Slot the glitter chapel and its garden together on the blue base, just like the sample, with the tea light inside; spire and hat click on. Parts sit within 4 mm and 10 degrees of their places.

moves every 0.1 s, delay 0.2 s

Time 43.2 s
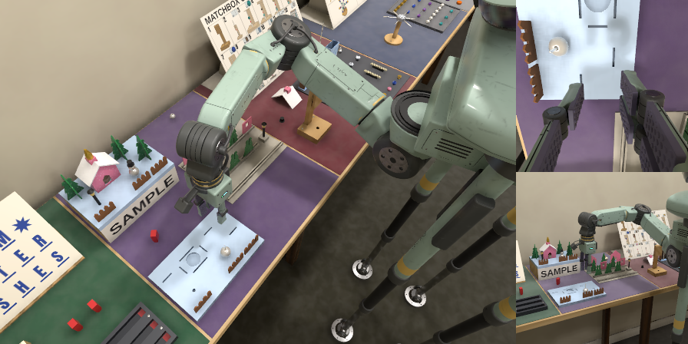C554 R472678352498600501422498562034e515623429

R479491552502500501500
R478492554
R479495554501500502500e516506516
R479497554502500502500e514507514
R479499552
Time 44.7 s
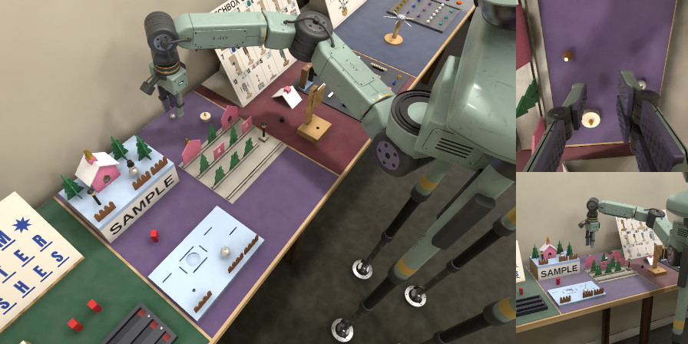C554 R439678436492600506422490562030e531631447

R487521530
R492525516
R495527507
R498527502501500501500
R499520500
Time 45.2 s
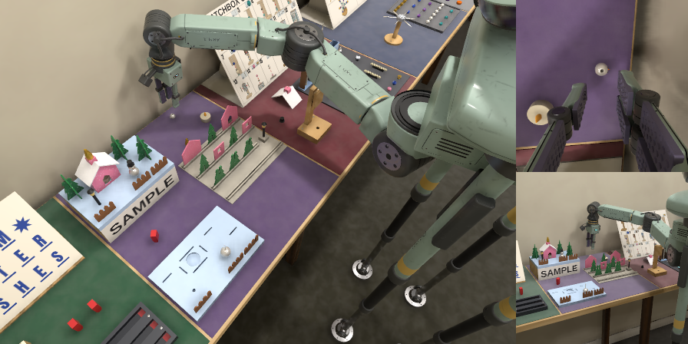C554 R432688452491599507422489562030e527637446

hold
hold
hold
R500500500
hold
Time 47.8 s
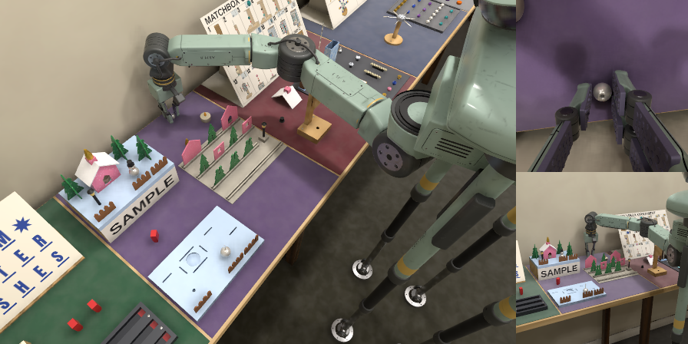C554 R430703452494600507425500434016e524644444

hold
hold
hold
hold
R500488500
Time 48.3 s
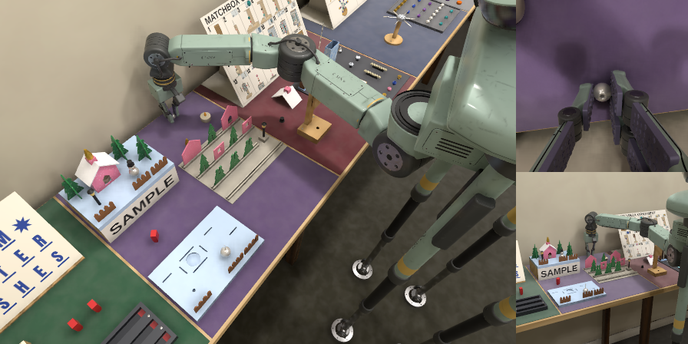C554 R430703452494600507425500434015e524644444

R500475500
R500465499
R501464497500501500500
R504468490500506500500
R507473483500512500500
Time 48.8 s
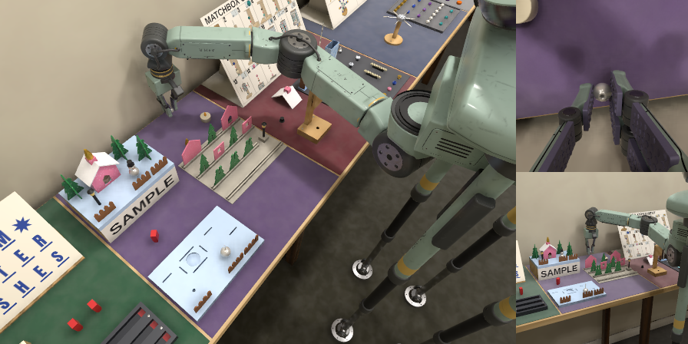C554 R430694452494600507425500434015e524640443

R511479474500521500500
R514483466499528499500
R516487462499530499500e506494502
R517488460500531499500e503493500
R517489460500531499500
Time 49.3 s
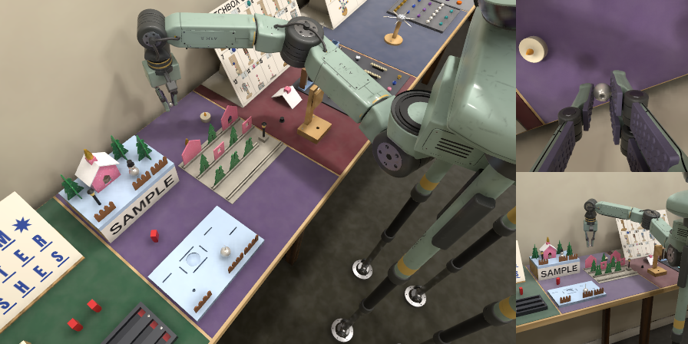C554 R434680441496600508409500458015e526632444

R517489459499531500500
R517490459499532500500
R517491459499532500500
R516492459499531499500
R516493460499531499500
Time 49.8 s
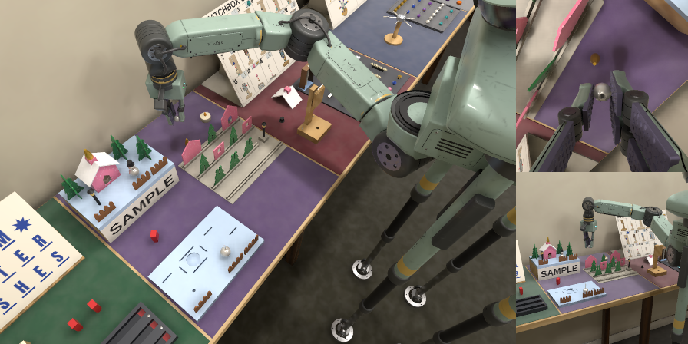C554 R444674420500600509401499513015e528627444

R517495459499531500500
R517496459500532500500
R517498459500532499500
R516500460499531499500
R517501458499531500500
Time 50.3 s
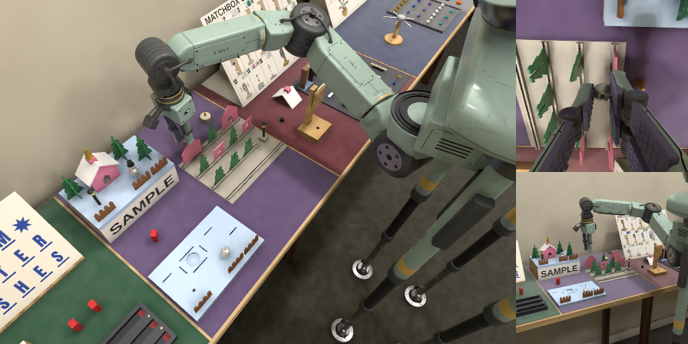C554 R453671399505600507424499565015e526622440

R517502459499532500500
R517504459499531500500
R516506460500531500500e492499492
R516508459500532500500e488508493
R516509459499532500500e489504491
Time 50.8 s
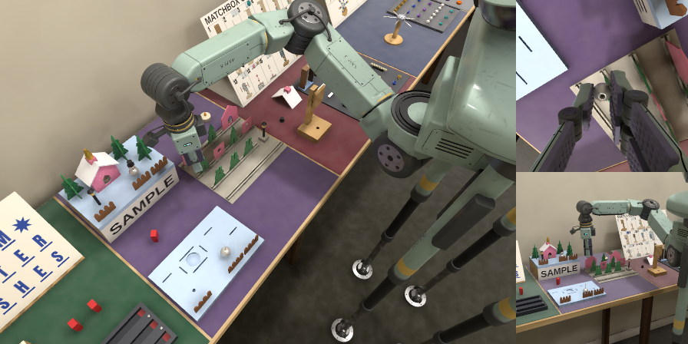C554 R462672377508600503470500595015e524617436

R517510458499532500500e489504491
R517510459499531500500e487507490
R516511460499531500500e486507488
R516511460500531500500e485510488
R516510459500531500500e485506485
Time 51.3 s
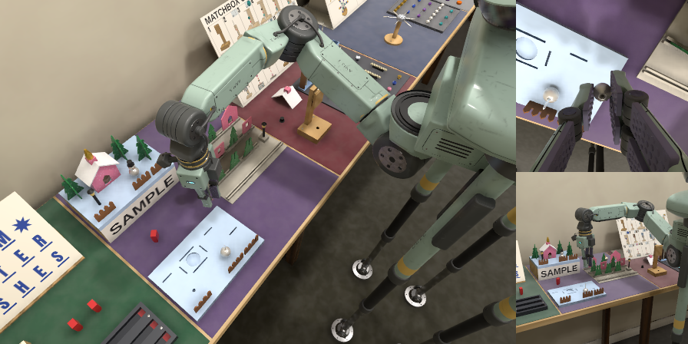C554 R470677356508600498527500596015e518619431

R515510462499529500500
R512512472499522500500
R508512482499515500500
R503508491
R501503497500502500500
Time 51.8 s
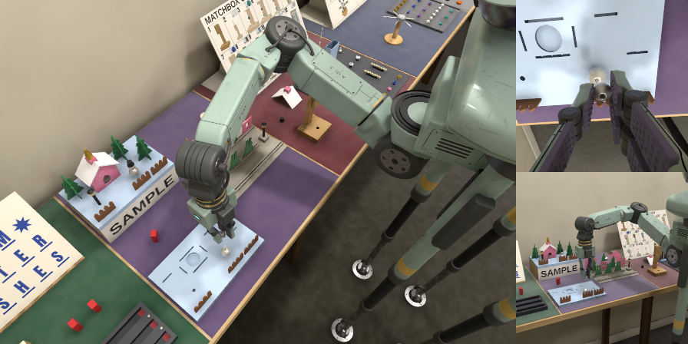C554 R478683336506600494570500571015e511620423

hold
hold
hold
R499501501
R499503501
R500505500
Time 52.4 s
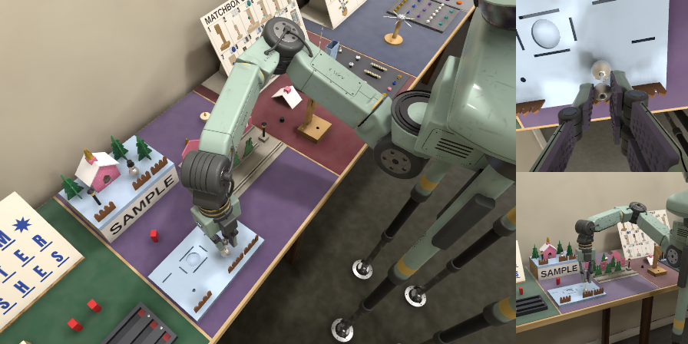C554 R479685334505600494575500567015e510620422

R500506500
R500505500
R500505500
R500505500
R500506501
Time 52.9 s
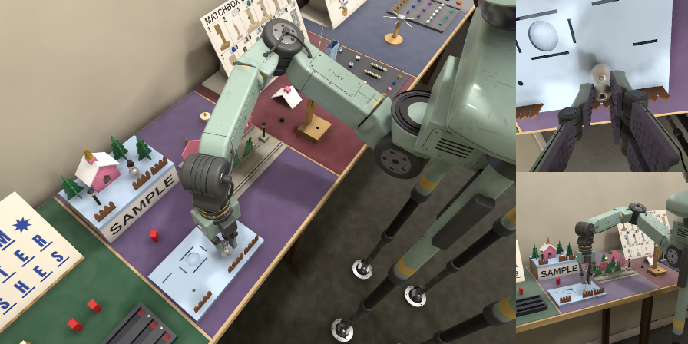C554 R479687334506600493575500567015e510621422

R500506501
R500506501
R500506500
R500506500
R500506501
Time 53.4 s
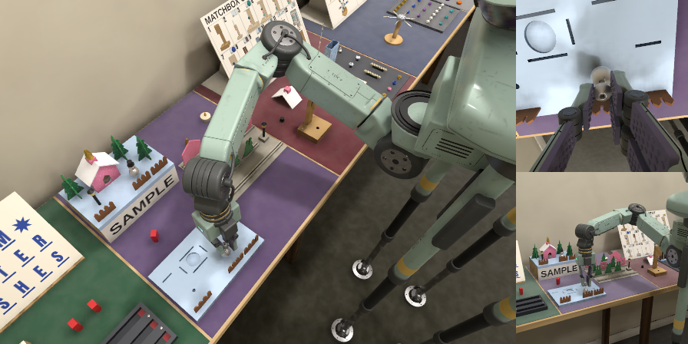C554 R479690334505600493575500567015e510622422

R500505501
R500505501
R500505501
R500504501
hold
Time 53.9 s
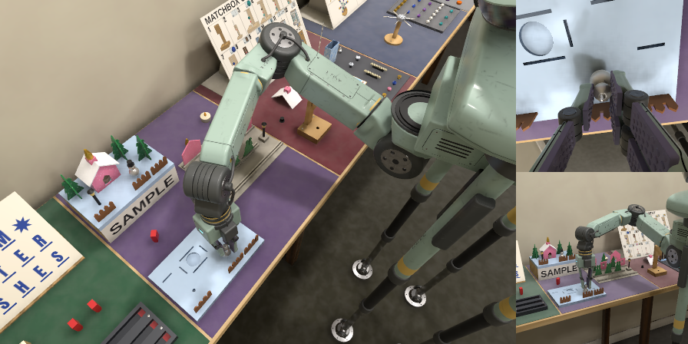C554 R479693334505600493575500567015e509623422

hold
hold
R500501501500500500515
R500501501500500500508
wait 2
R500497499
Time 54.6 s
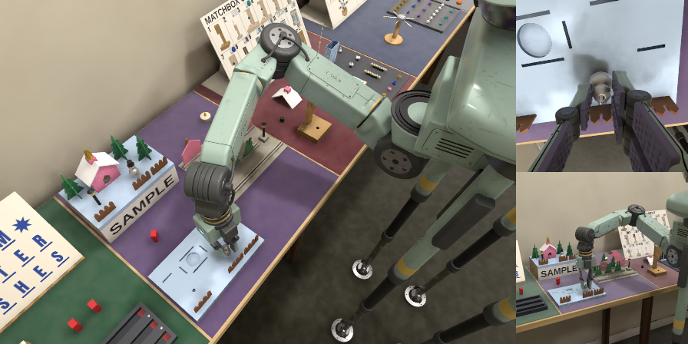C554 R479693334505600493575500567022e509624422

R500487499
R500476501
R502469508
R506470516500500500504e511496513
R511478531501499500500e518503525
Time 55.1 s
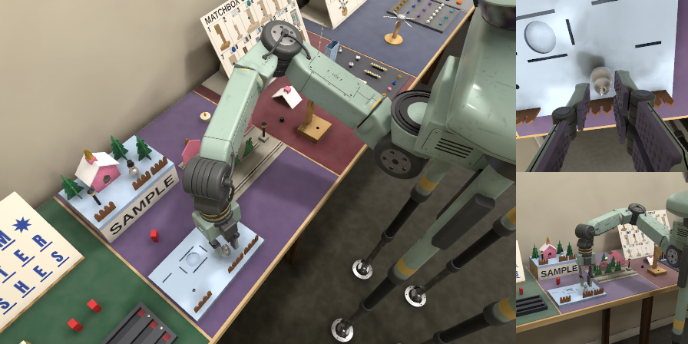C554 R479688334505600493575500567023e510621422

R515489544501498500500
R518495552501498500500
R519497553501498500500
R520499554501497500500
R520500554501497500500e545511535
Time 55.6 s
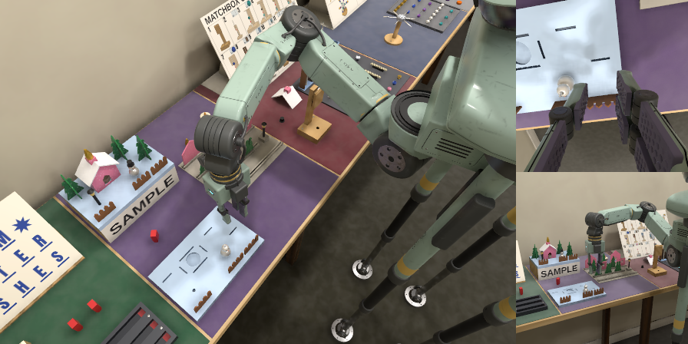C554 R485678352504600494573501568027e523620436

R520500555502498500500
R519499555502498500500
R519499554501497500500
R519499554501497500500
R519500555502498501500e552516517
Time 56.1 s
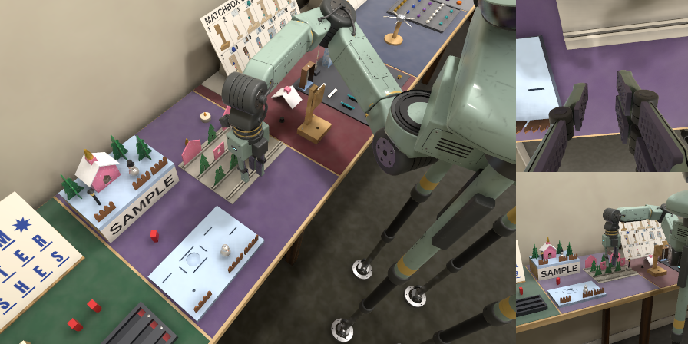C554 R495678380503600496570500571027e547625454

R519499553502498501500e552514513
R519499554501498500500e556499506
R519499555501498500500e556496502
R520499555502498500500e551502500
R519499553502497500500e548497496
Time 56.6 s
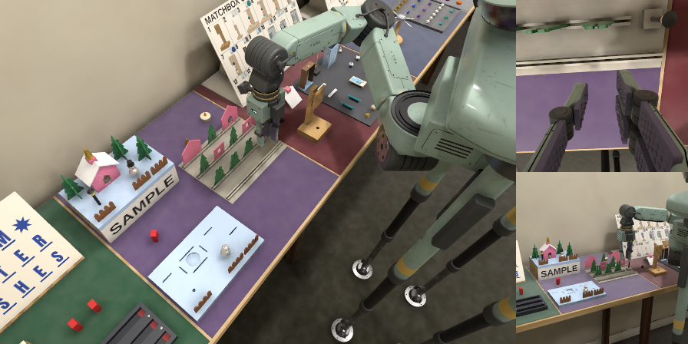C554 R505677408502600497567501574027e576630462

R518499553501497501500e545493492
R518500552501498501500e538501493
R517504547502498501500e530512496
R513511537
R509519525501499500500
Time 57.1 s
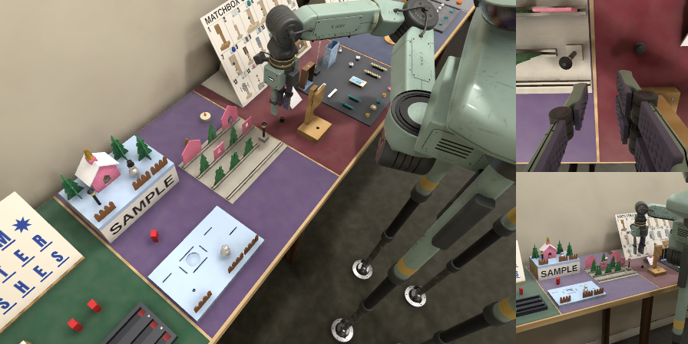C554 R515677437500600499564501577027e601630460

R505525514
R501528505
R500529501
R500527499
R500525499
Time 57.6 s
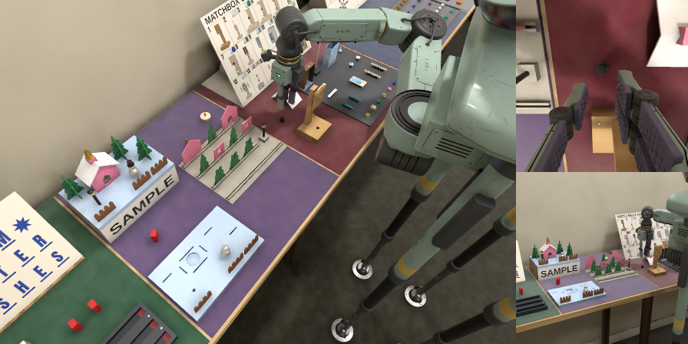C554 R519687449500600499562500578027e608638460

R500515500
hold
hold
hold
R499506501
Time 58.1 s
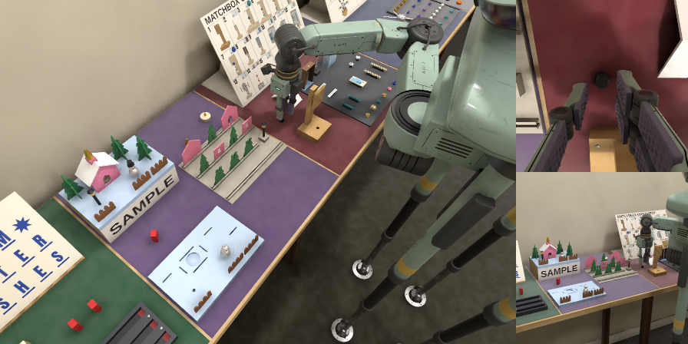C554 R519697448500600500562500578027e609643460

R498512501
R498515501
R500514500
R500508500
hold
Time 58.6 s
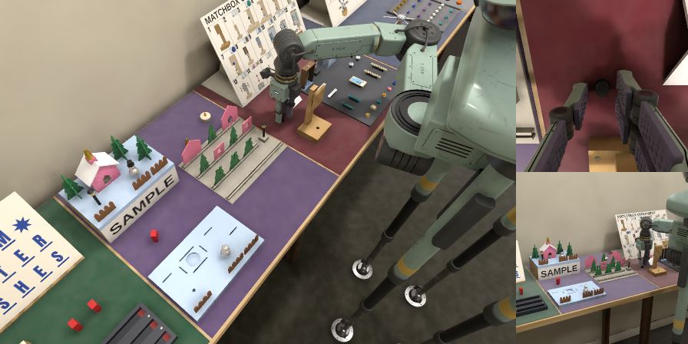C554 R519701449500600500562500578027e608645461

R500500500
R500500500500500500472
hold
hold
hold
hold
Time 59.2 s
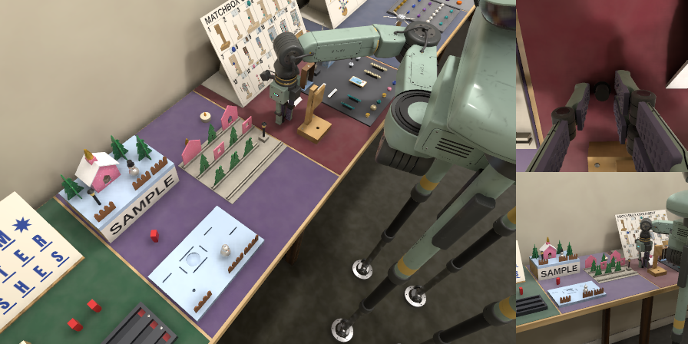C554 R519703449500600500562500578021e608646461

hold
hold
hold
hold
hold
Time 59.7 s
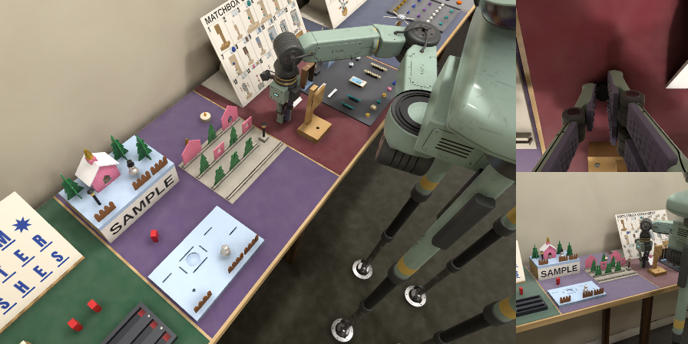C554 R519703449500600500562500578010e608646461

R500488500
R500474500
R500464500
R500463500
R500462499
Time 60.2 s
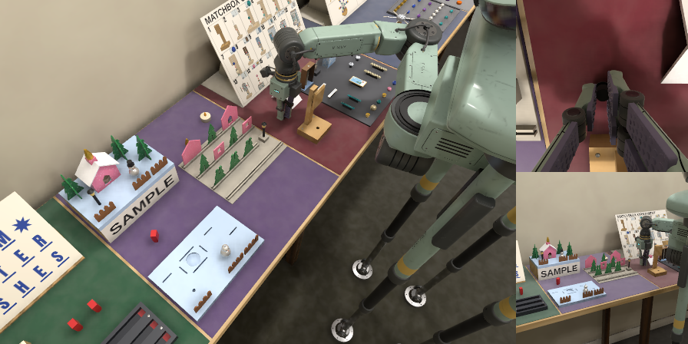C554 R519697449500600500562500578010e608643461

R499462496
R495466485e492470496
R490472473e487465495
R485482459
R482491451
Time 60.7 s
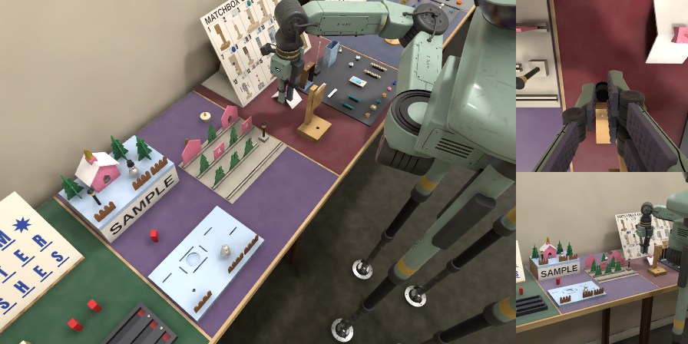C554 R518678446500600500562500578010e606631459

R481495446e463492505
R481496446e459494504
R481497444
R481498444e453485496
R480499444e448491495
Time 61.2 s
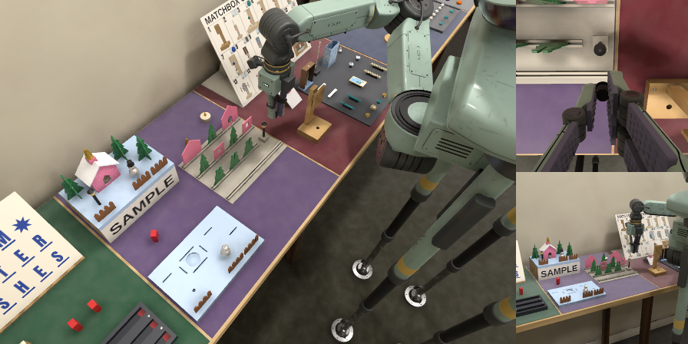C554 R509672421500600501562499578010e590621459

R480500446e444501495
R481502446e441506492
R480504445e440502486
R480506446e439508483
R481507446e441507478
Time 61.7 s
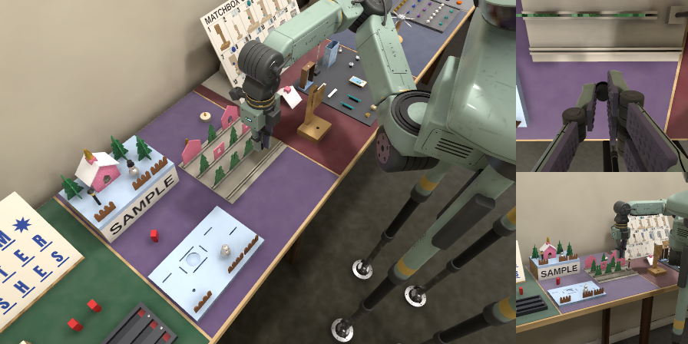C554 R499671392500600500562499578010e562617456

R481510446e446501472
R481511447e450498467
R481511447e448511466
R480512446e450514463
R481512446e456508459
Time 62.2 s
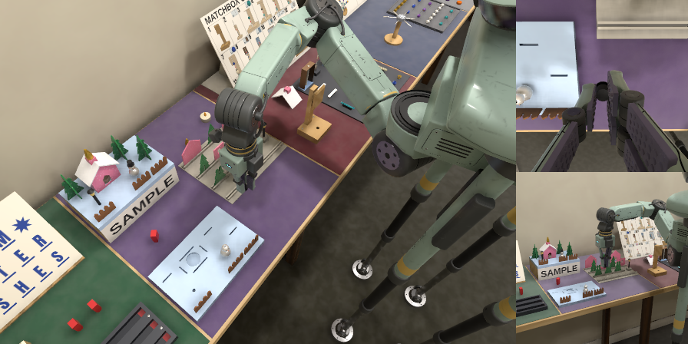C554 R489676363501600501562499578010e531618443

R482512449e464503459
R486513463
R491515476
R495510489
R498504497
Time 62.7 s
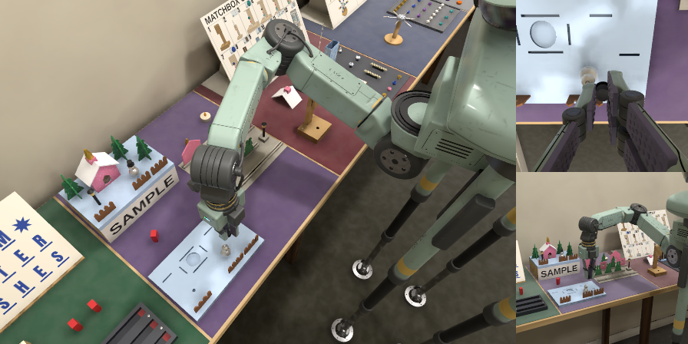C554 R480682337501600501562499578010e510622422

hold
hold
hold
R500500500
R500501500
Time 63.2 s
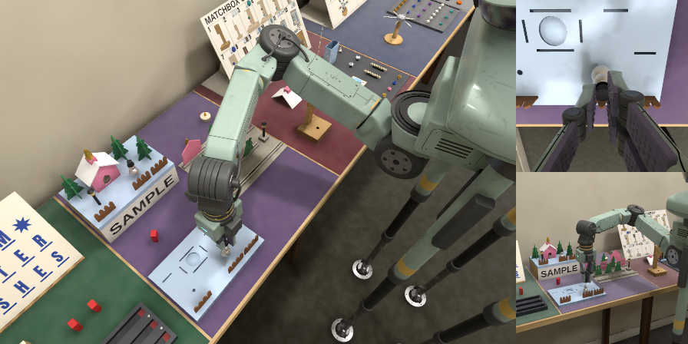C554 R479685334500600500562500578010e508623420

R499502500
R499504499
R499505499
R500505500
R500505501
R500505500
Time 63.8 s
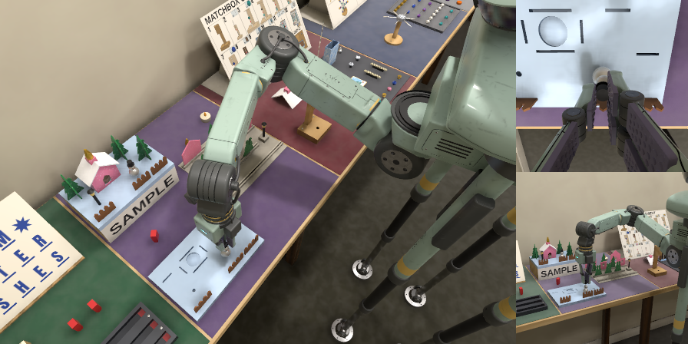C554 R479686334500600500562500578010e508624420

R500506500
R500506500
R500506500
R499505501
R499505501
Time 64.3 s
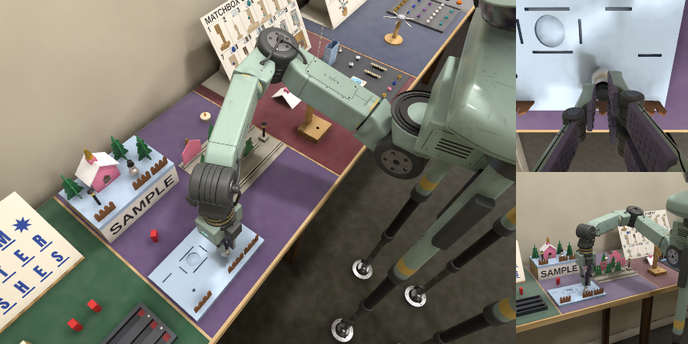C554 R479689334500600500562500578010e507625420

hold
hold
R499504501
R499502501500500500515
R499502501500500500513
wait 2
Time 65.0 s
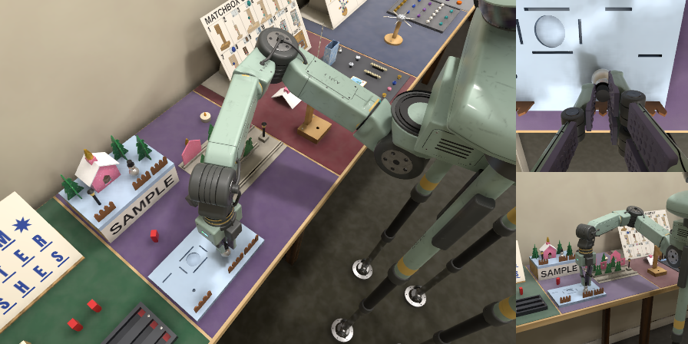C554 R479689334500600500562500578014e507625420

R501497500
R501487500
R501476503
R503471512
R507473524501500500507
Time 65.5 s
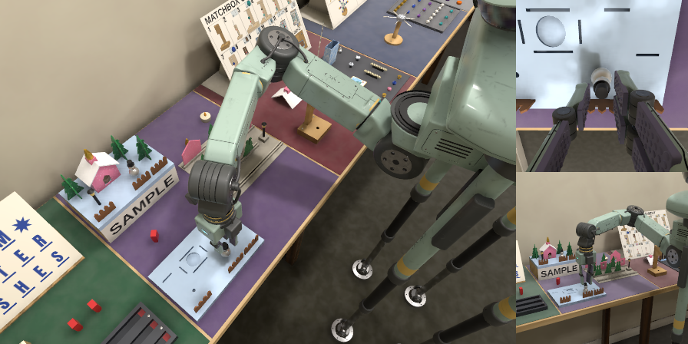C554 R479686334500600500562500578023e508624420

R510483540
R513494552e533505542
R515501556
R516501557
R516501557
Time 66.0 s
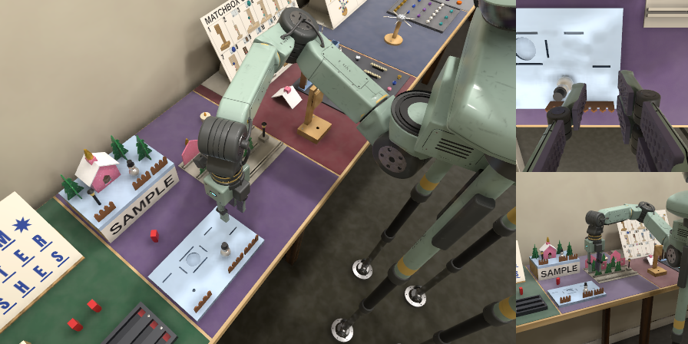C554 R484677353499600500562500578030e519620432

R516501557500500499500
R515501557e548515532
R515501556e548516527
R515501556e549515523
R515502556e550511518
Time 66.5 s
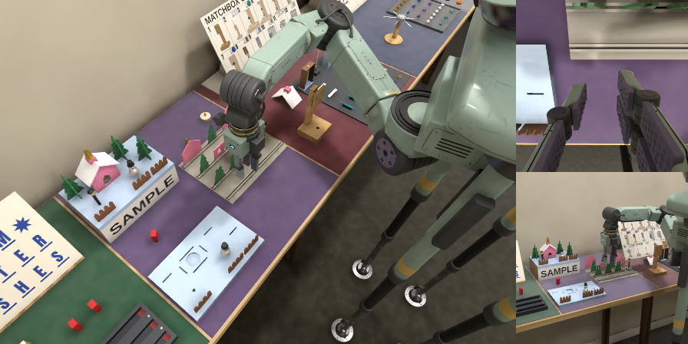C554 R492677382500600499562501578030e543626453

R515501557e555497512
R516501557e555495508
R516500557e549503506
R514502553e541512505
R510506541e528510502
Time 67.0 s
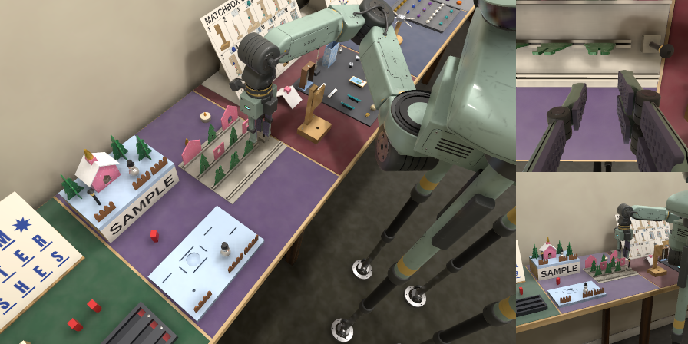C554 R500677412500600499562501578030e572630462

R507509527e521502500
R504507513e511497499
Re504496499
hold
hold
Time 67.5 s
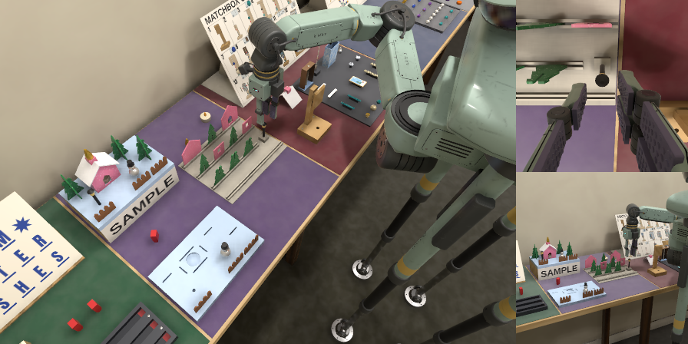C554 R504680428500600499562500578030e586633463

R498508501
R497517502
R498522502
R500519500
R500511500
